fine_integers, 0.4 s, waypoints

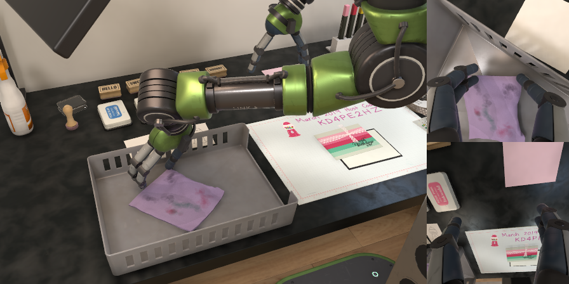R 482 86 100, 2 1 -100, -2 -100 -2, 126, tips 0 -75 146, 12 74 147, -12 74 147. L 272 466 30, 18 32 -93, 48 -86 -21, 66, tips 0 41 145, 12 -41 147, -12 -41 146. Camera -361 566 623, 73 -26 -63, -34 -94 0
48221,8646,9955,-31263,288,-243,12610,0,-7484,14560,1152,7362,14675,-1152,7362,14675,27203,46559,2978,-27622,-6676,-3643,6553,0,4131,14512,1151,-4121,14653,-1151,-4144,14641

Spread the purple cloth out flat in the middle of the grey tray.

48293,8653,9917,-31258,287,-253,12610,0,-7483,14560,1151,7360,14675,-1151,7360,14675,27559,46477,2809,-27599,-6665,-3640,6696,0,4358,14535,1152,-4125,14607,-1151,-4205,14599
